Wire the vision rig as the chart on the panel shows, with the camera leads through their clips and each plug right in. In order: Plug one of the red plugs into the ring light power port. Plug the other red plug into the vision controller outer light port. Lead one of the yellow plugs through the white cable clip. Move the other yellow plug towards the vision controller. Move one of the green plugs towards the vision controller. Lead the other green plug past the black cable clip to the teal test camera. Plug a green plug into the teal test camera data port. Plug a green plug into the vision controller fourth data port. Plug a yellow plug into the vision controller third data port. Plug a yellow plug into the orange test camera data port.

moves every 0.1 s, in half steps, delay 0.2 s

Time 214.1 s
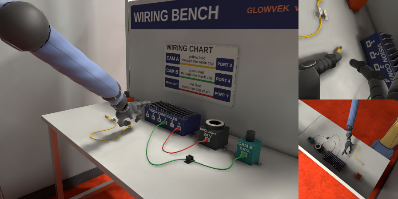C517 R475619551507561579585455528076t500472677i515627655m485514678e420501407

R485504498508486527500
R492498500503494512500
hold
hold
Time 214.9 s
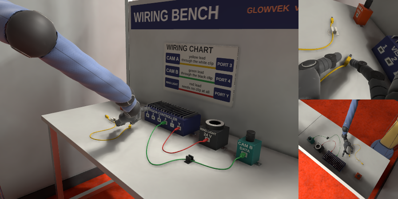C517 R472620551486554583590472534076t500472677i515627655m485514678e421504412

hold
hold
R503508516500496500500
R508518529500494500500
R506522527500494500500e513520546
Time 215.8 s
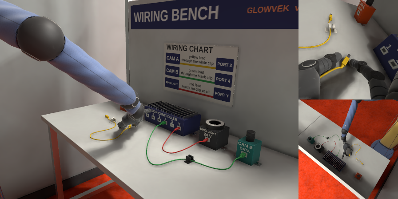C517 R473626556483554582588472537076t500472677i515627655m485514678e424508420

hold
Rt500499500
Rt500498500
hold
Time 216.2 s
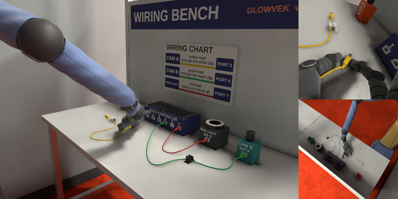C517 R473627556483554582589472537075t500473676i515627655m485514678e423509420

Rt500498500
R498498499t500498500
Rt500498501
hold
Rt500498502
hold
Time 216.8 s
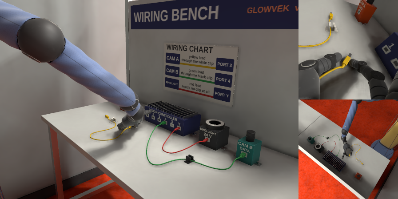C517 R473627556483554582589472537076t500472676i515627655m485514678e423509420

Rt500499501m500488494
Rt500507500m500484492
R498500501t500513499m500485492
Rt500517498m500489493
Rt500517496m500486491
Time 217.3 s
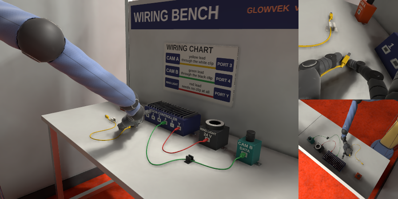C517 R473627556483554582589472537068t500475677i515627655m485503672e423509420

Rt500515495m500484490
Rt500512494
Rt500509493
Rt500504494
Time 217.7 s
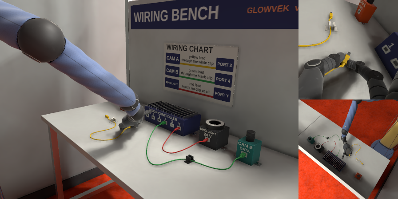C517 R473627556483554582588472537064t500480678i515627655m485506673e423509420

Rt500503494
hold
hold
hold
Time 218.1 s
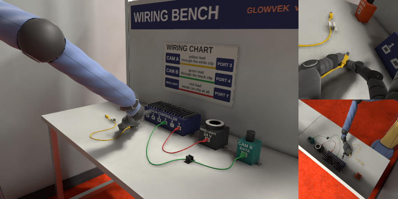C517 R473627556483554582588472537066t500476674i515627655m485502670e423509420

R496496499
hold
R498494501
hold
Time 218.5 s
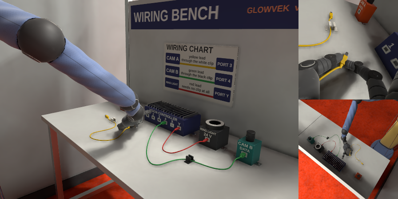C517 R473627556483554582588472537067t500475674i515627655m485501670e423509420

hold
hold
hold
hold
R496496499
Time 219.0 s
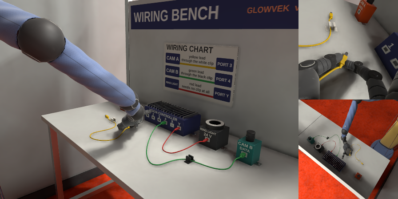C517 R473627556483554582588472537067t500474674i515627655m485500669e423509420

hold
hold
hold
Rt500502503m500494496
Rt500508504m500487491
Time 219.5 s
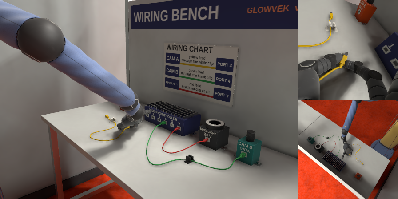C517 R473626556483554582588472537067t500474674i515627655m485500669e423508420

Rt500508503m500484489
Rm500484489
Rm500484489
hold
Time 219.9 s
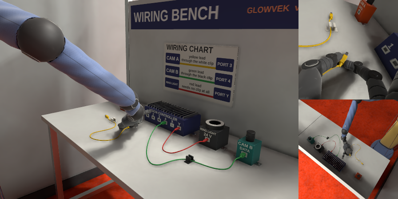C517 R473626556483554582589472537068t500473679i515627655m485500669e423508420

hold
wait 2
R496496501
R496492501
R498484501498502494500
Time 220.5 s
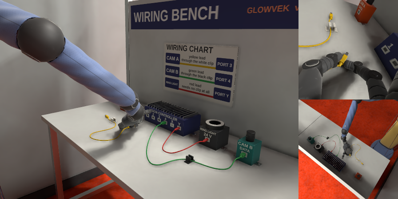C517 R473626556483554582589472537068t500473680i515627655m485499668e423508420

R501474498497508488500
R507468496492518473500
R513468494488526458500
R515472494484530451500
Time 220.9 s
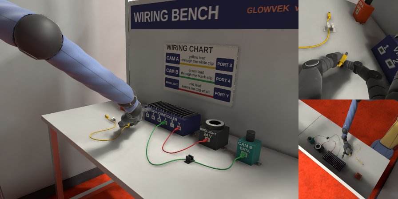C517 R475622555494558581588464532068t500472680i515627655m485498668e422505414

R517480493481532449500
R517486495479532448500e495500491
R518488497476534447500
R520486498474534447500
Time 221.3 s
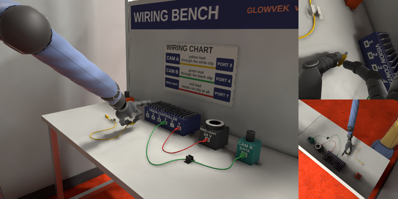C517 R480618554533563570575437521068t500472680i515627655m485497667e420502408

R523490500467534445500
R533490505460532441500e516556577
R539498514452528441500e523564606
R548504521446522445500e527560630
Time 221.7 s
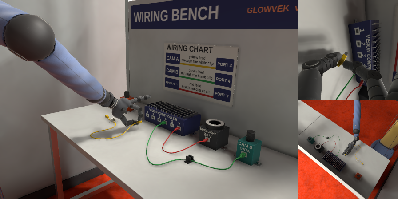C517 R487616553571555544550417524068t500471680i515627655m485497667e421510416

R548508528446516451500e530546645
R546506530453514462500e526530640
R537502527465510473500e518518613
R523498520481506485500e510512570
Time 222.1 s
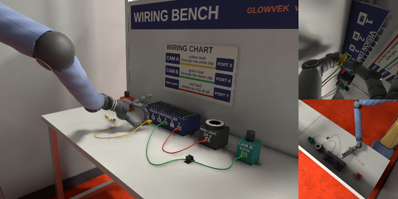C517 R499618557590539517526418551068t500471680i515627655m485497667e427518442

R512496511493504492500
R503498503
hold
hold
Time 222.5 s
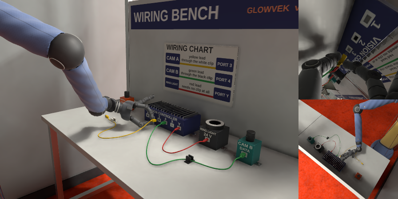C517 R502618559594534511521421557069t500471680i515627655m485497667e429519452

hold
R502500506501502498500
R507504508504502493500
R507504510504500493500
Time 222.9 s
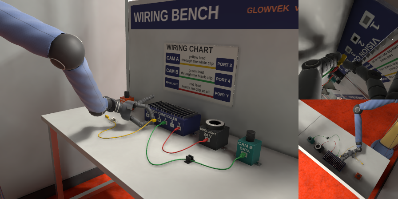C517 R503619560594533511521420557069t500471680i515627655m485497667e429520454

R507500508
R501496504501500498500
R498496501
hold
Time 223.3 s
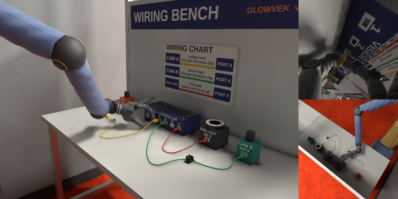C517 R505620561595529511519418555069t500471680i515627655m485497667e429521457

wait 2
R498496501
hold
R501494502
R502494501
R503496503
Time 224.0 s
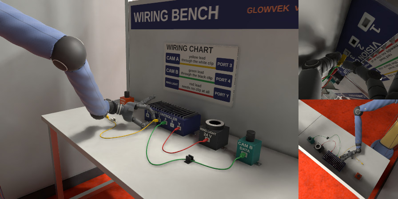C517 R505620562595529511518418555069t500471680i515627655m485497667e429521458

R503496503
R504496505
R506496505
hold
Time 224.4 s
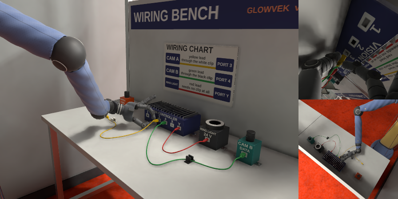C517 R506620562595529511519418555069t500470680i515627655m485496666e428522458

hold
hold
hold
R495492497
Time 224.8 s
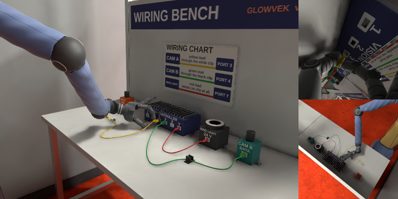C517 R506620562595529511519419555070t500469681i515627655m485495665e428522458

R487492491502498501500
R475492484509492510500
R465492481518484518500e491486411
R460492485529476529500e484476380
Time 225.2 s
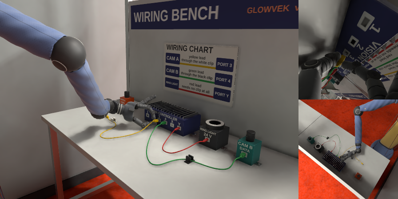C517 R505620561594531513519418554069t500469681i515627655m485495665e428521453

R462492490538470539500e481464370
R460494493541466548500e481452376
R459496495543464556500e483442392
R459498495541466563500
